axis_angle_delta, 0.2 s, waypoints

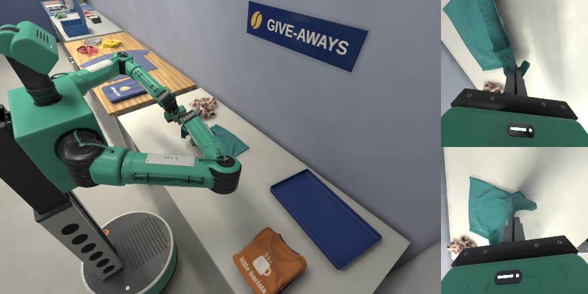R 559 -139 175, 34 0 -94, -82 -49 -30, 2. L 555 85 175, 35 1 -94, -83 48 -30, 2. Base. Camera 112 -840 950, 44 58 -69, 79 -61 0

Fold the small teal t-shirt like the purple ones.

right position: -2.6 0.0 -1.7; rotation: 0.11 -0.92 -0.37 2.7; gripper: 0.5
left position: -2.6 -0.1 -1.7; rotation: -0.08 -0.92 0.38 2.6; gripper: 0.0
base: 0.0 0.0 0.0
